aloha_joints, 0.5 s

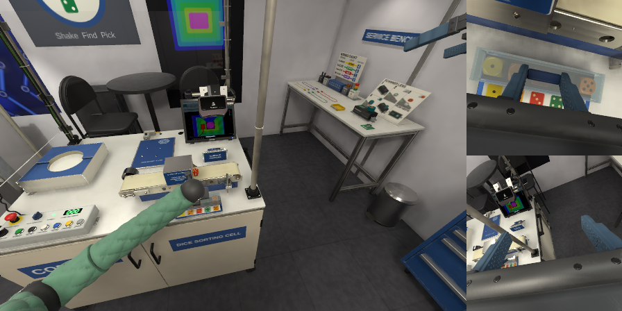R joints 4 74 51 134 -99 90 38, 507 -540 1544, 87 5 -49, -2 -99 -14, 110. L joints 36 29 -59 114 16 -90 62, 716 39 924, 55 0 -84, 0 -100 0, 49. Torso joints 831. Base. Camera 145 -22 1603, 77 -15 -62, -19 -98 0
[0.622, 0.506, -1.022, 1.996, 0.288, -1.569, 1.079, 0.45, 0.064, 1.288, 0.894, 2.343, -1.722, 1.567, 0.669, 1.00, 0.831, 0.000, 0.000, 0.000]

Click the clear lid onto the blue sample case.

[0.623, 0.508, -1.019, 2.003, 0.292, -1.574, 1.078, 0.36, 0.064, 1.286, 0.896, 2.344, -1.721, 1.569, 0.669, 1.00, 0.831, 0.000, 0.000, 0.000]
